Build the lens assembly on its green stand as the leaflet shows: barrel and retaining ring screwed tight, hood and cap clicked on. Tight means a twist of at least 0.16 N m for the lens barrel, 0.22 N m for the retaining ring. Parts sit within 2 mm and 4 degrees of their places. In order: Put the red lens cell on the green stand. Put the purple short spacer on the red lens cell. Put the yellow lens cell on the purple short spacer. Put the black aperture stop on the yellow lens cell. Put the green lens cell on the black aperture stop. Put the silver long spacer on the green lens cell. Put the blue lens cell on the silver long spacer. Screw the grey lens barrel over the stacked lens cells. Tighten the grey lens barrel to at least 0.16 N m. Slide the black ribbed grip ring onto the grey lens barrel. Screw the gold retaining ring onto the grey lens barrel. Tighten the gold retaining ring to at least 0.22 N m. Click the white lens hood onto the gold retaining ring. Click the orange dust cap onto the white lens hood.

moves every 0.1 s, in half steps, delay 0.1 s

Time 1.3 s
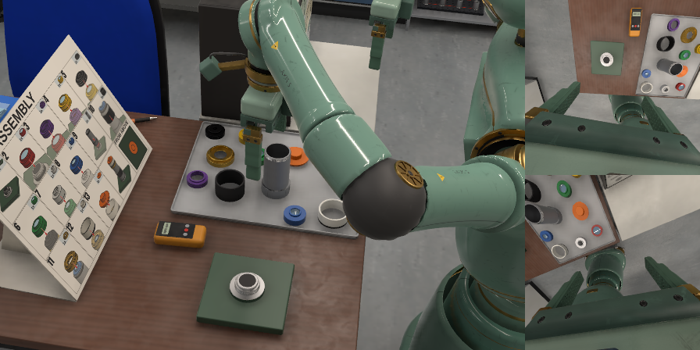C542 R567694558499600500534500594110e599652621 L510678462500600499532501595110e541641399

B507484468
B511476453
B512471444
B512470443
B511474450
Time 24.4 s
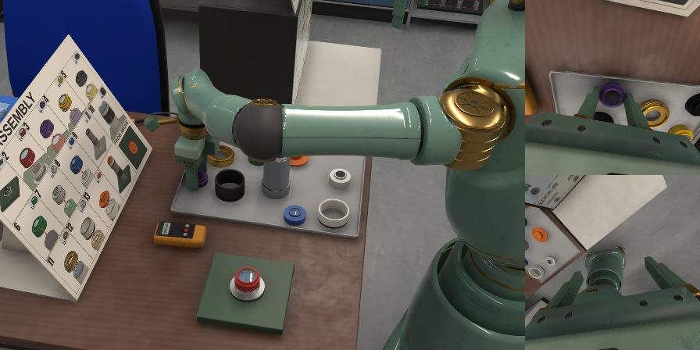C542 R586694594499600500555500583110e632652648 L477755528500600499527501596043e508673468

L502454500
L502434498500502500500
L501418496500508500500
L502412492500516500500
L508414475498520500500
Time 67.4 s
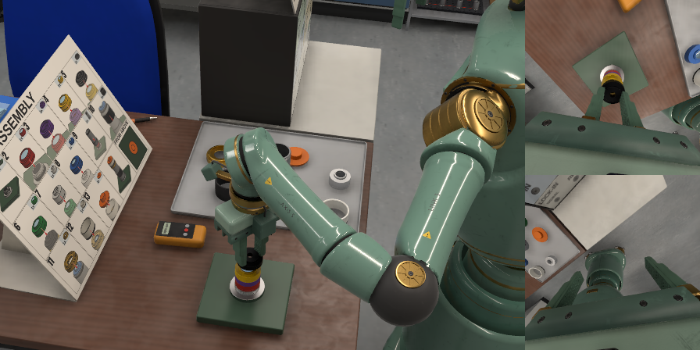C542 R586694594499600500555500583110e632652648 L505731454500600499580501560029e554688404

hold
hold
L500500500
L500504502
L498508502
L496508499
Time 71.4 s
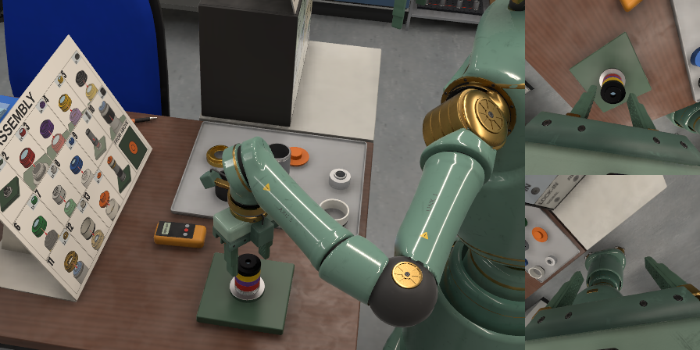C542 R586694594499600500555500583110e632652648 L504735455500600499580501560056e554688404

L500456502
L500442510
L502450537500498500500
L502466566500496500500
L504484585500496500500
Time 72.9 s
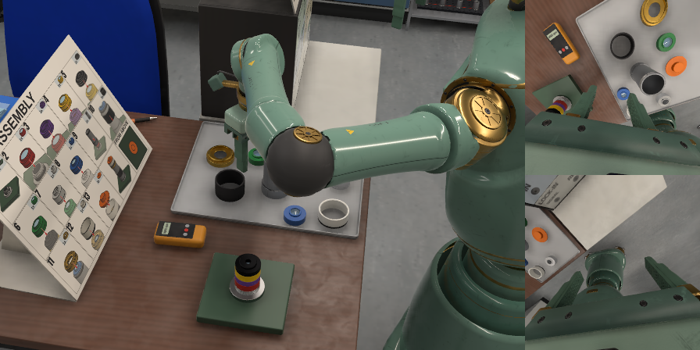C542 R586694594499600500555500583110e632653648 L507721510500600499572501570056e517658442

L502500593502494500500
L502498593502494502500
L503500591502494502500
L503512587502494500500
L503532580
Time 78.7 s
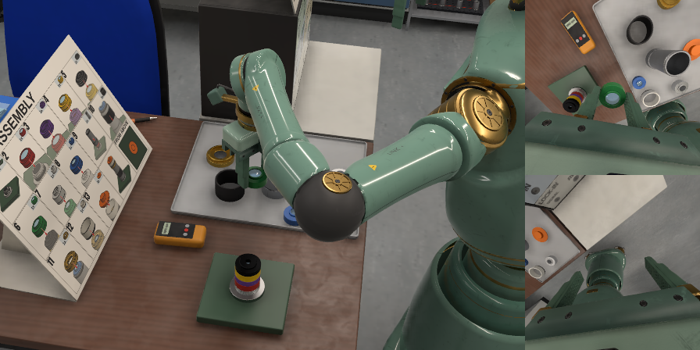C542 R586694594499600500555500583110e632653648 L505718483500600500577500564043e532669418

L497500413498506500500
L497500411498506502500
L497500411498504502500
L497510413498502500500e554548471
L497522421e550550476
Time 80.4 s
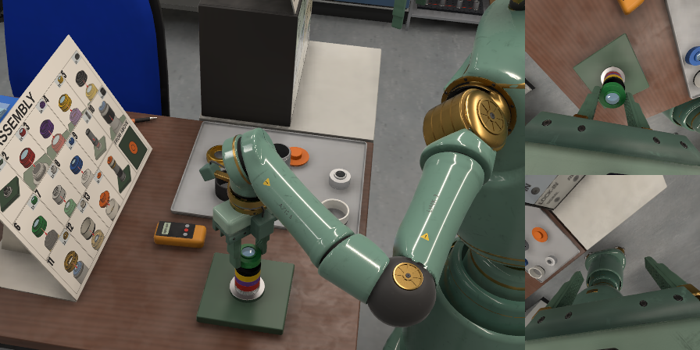C542 R586694594499600500555500583110e632653648 L504731455500600499580501560043e554689404

L502506500
L502502500
L502500500
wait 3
L500500500
hold
L500502500
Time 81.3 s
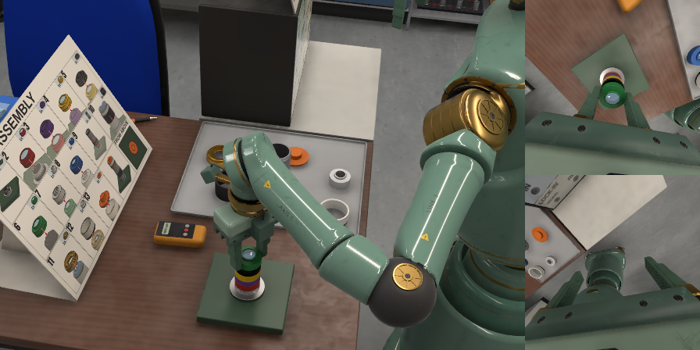C542 R586694594499600500555500583110e632653648 L504733455500600499580501560043e554689404

L500502500
L500502500
L500502498
L502502498
L502504498
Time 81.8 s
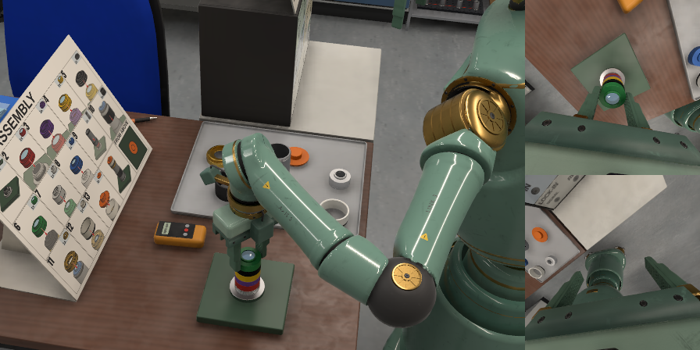C542 R586694594499600500555500583110e632653648 L504733455500600499580501560043e554689404

L500504500
L500502500
L500500500
L502502500
L502504500
Le500492498
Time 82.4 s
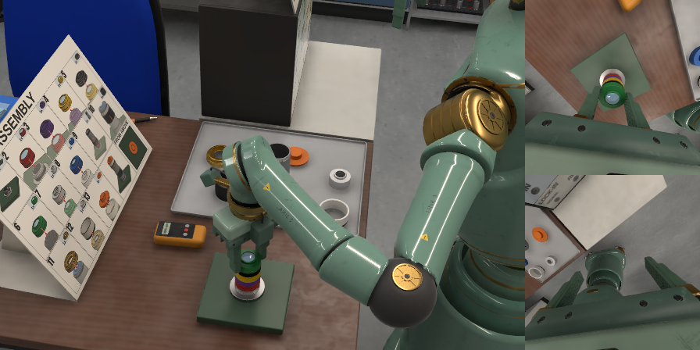C542 R586694594499600500555500583110e632653648 L504734455499600499580501560043e554689404

L500500500e500500500
hold
hold
hold
hold
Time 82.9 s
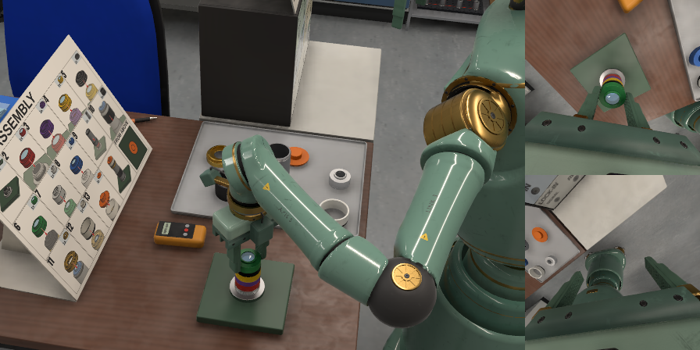C542 R586694594499600500555500583110e632653648 L504734455500600499580501560043e554689404

hold
L502500500500500500514
hold
hold
L500498498
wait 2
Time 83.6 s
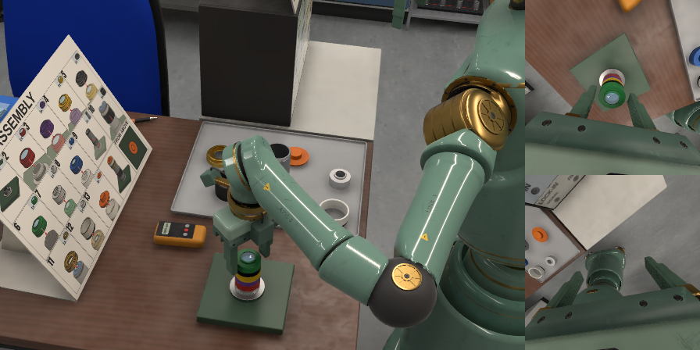C542 R586694594499600500555500583110e632653648 L504734455500600499580501560057e554689404

hold
L502490500
L502476500
L501456504
L505444513
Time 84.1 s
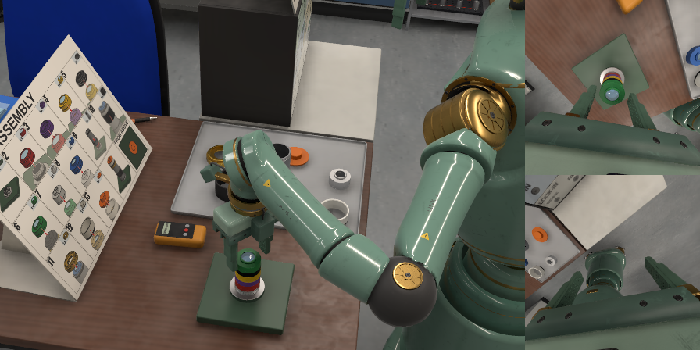C542 R586694594499600500555500583110e632653648 L504729455500600500580501560057e554687404

L518458541
L531478566
L538492578
L539498582
L539498584
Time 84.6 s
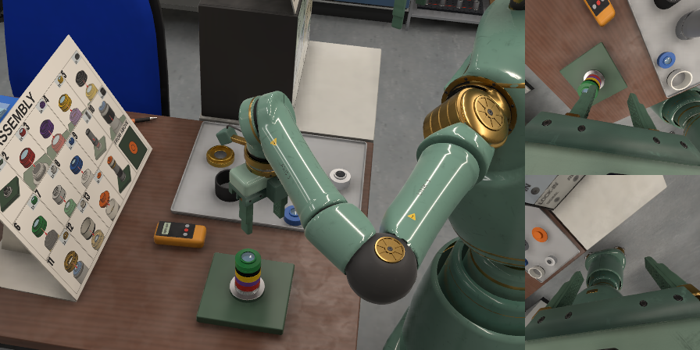C542 R586694594499600500555500583110e632653648 L513723474499600499580501560057e544678408

L539498584
L538498586
Re500500502 L541498585e440448559
L545500586e444444568
L545502584e444446576
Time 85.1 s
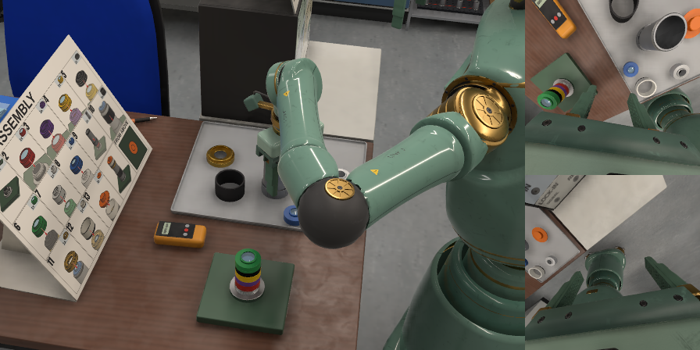C542 R586694594499600500555500583110e632653648 L523723495499600499580501560057e528665424

L548506580
L553508577
L557510574
L560510573
L562512571
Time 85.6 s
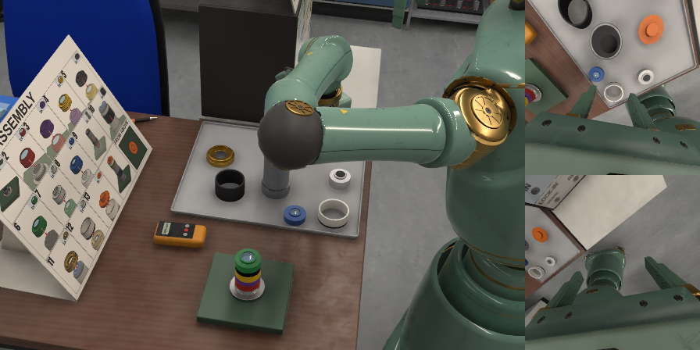C542 R586694594499600500555500583110e632653648 L538725516499600498580502560057e515654449

L563516567
L557532560
L545552547
L525564528
L508564512
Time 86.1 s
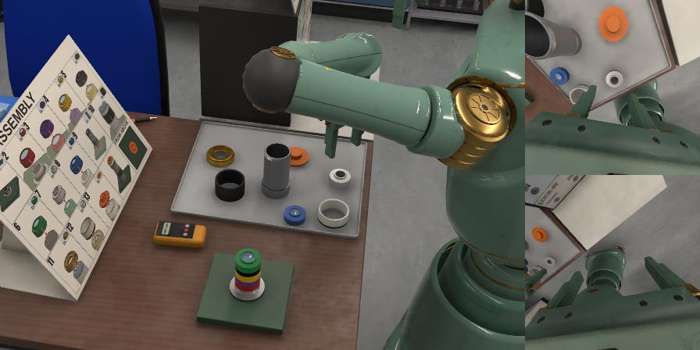C542 R586694594499600500555500583110e632653648 L551736529499600498580501560057e511656475

L502550502
L500530500
L500514500
hold
hold
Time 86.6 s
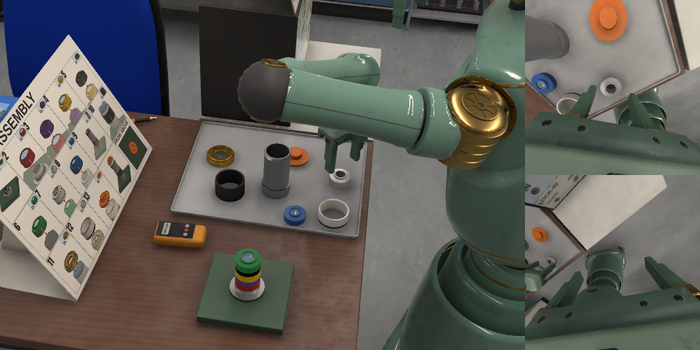C542 R586694594499600500555500583110e632653648 L551744530500600499580501560057e510662477

hold
L500506498
L498516498
L498528498
L501536496
L501534496
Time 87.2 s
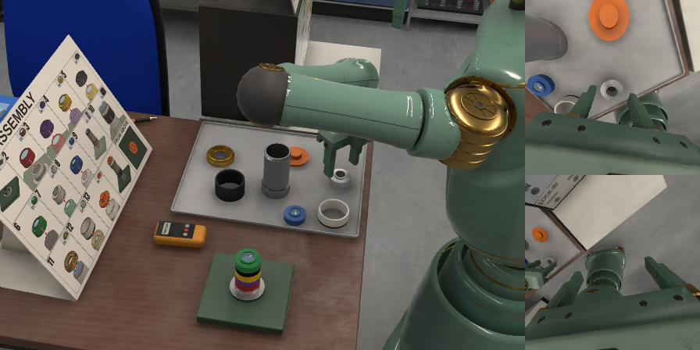C542 R586694594499600500555500583110e632653648 L550749529500600499580501560057e509666477

L498528498
L498518498
L500510498
hold
L500500500
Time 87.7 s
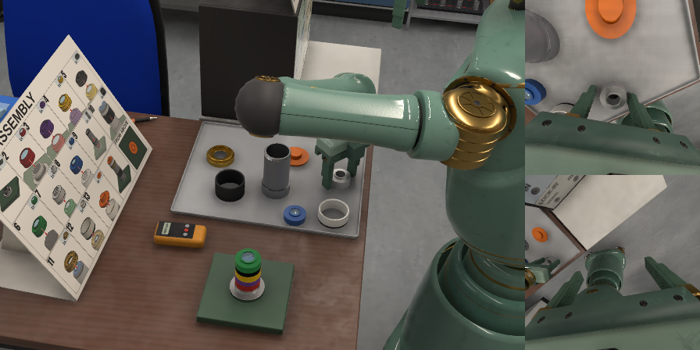C542 R586694594499600500555500583110e632653648 L550754529500600499580501560057e509670478

L500500500
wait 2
L502498500
L502498500500500500494
hold
L502500500500500500494
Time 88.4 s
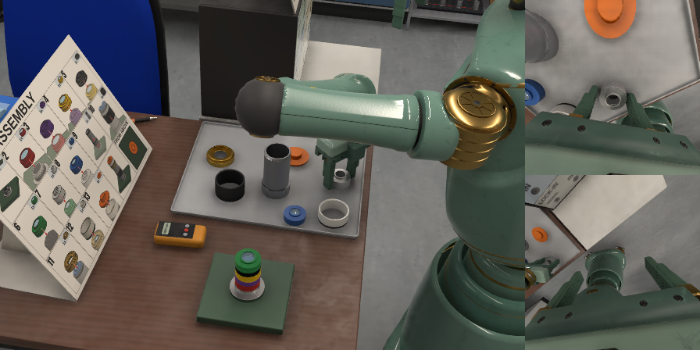C542 R586694594499600500555500583110e632653648 L550755529500600499580501560045e509670478

hold
L500498500500500500494
hold
hold
hold
L500490500500500500494
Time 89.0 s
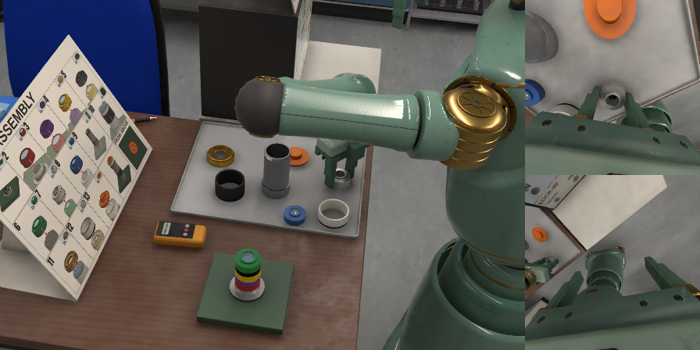C542 R586694594499600500555500583110e632653648 L550754529500600499580501560043e509670478

L500478498
L500458498
L500438498
L500420498
L499410494
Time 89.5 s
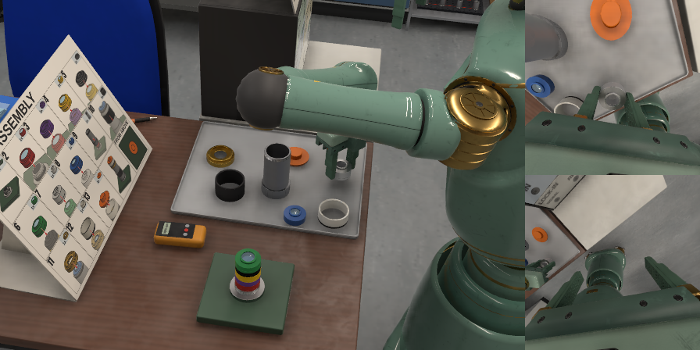C542 R586694594499600500555500583110e632653648 L550741529500600500580500560043e510659475

L489412485
L475420474
L458440458
L447462443
L443474434
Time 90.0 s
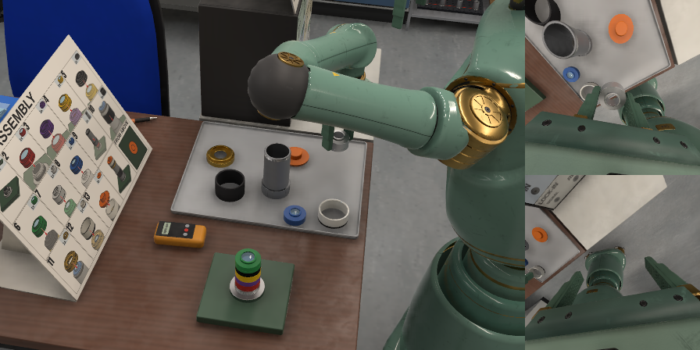C542 R586694594499600500555500583110e632653648 L542723520500600500580500560043e515650455

L443480432
L446484431
L446488427498498502500
L447492423
L452494420
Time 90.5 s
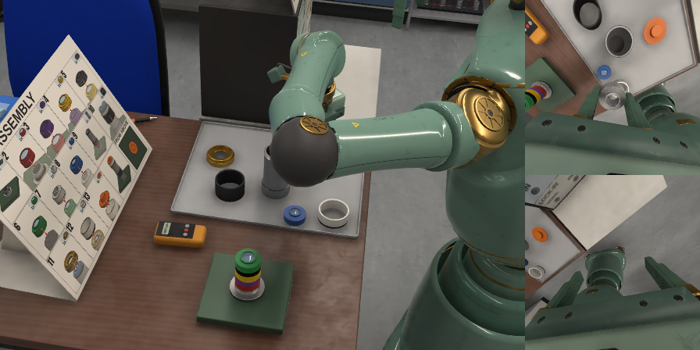C542 R586694594499600500555500583110e632653648 L528719503500600500580500560043e525660428

L457496417
L461496416
L463500416
L461502416
L461502416
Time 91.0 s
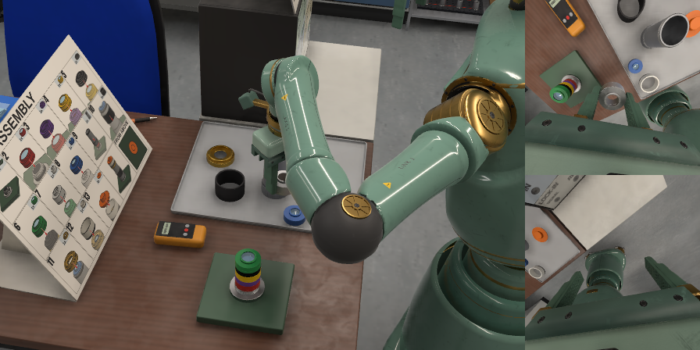C542 R586694594499600500555500583110e632653648 L517718481500600500580500560043e540675411

L461500416
L461500416
L462506420
L469524436
L480538453
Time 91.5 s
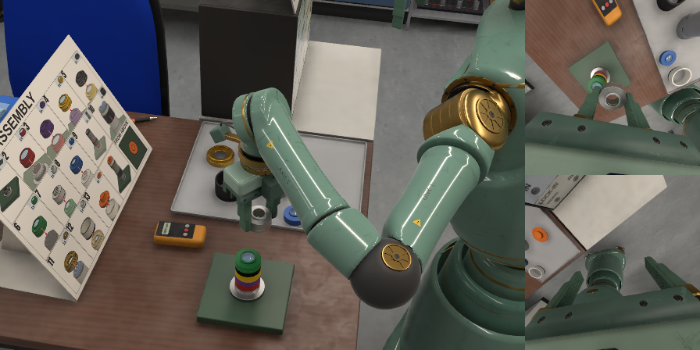C542 R586694594499600500555500583110e632653648 L506719460500600500580500560043e550684405

L490536473e518524494
L496526491
L498512500
hold
L502500498
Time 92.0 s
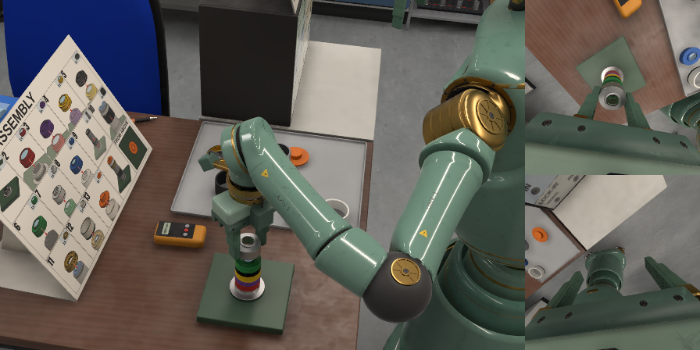C542 R586694594499600500555500583110e632653648 L504726455500600499580501560043e552687405

hold
hold
hold
L500500498
L502502498
L505506497
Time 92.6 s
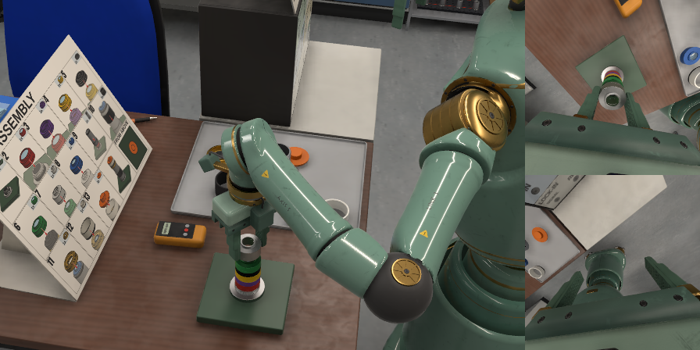C542 R586694594499600500555500583110e632653648 L504727455500600499580501560043e553687404

L505508497
hold
L500502500
hold
hold
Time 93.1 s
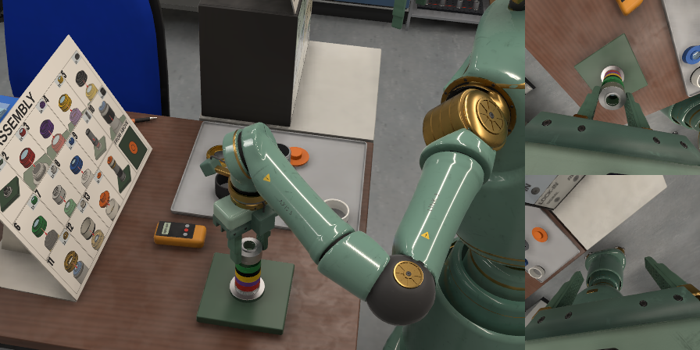C542 R586694594499600500555500583110e632653648 L504728455500600499580501560043e554688404

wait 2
L502500500
L502502500
L500502500
L500502500
L500502500
hold
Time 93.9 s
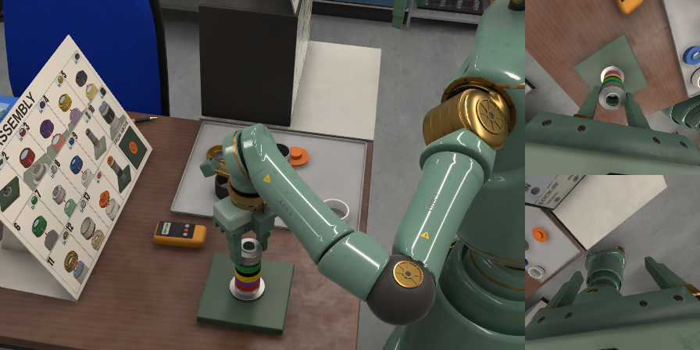C542 R586694594499600500555500583110e632653648 L504729455500600499580501560043e554688404

L502502500
L502502498
L502502498
L500502500
L500504500
